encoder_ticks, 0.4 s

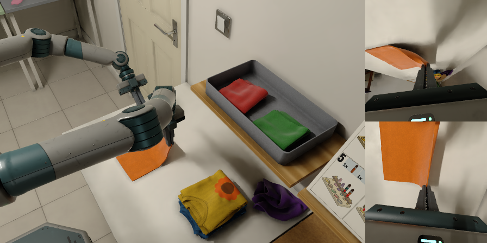R joints 95 11 -124 72 -76 58 -33, 710 -68 111, 5 0 -100, 100 0 5, 3. L joints 69 37 -91 66 134 -52 -88, 711 141 100, 4 -76 -64, 100 0 5, 3. Torso joints 780. Base. Camera 304 -800 1115, 37 58 -73, 84 -54 0
3126,2174,633,2867,1179,2711,1671,3,2837,2469,1009,2797,3569,1453,1047,3,780,0,0,2048

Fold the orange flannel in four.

3153,2185,611,2939,1128,2676,1740,5,2850,2452,1003,2765,3579,1399,977,2,781,0,0,2048
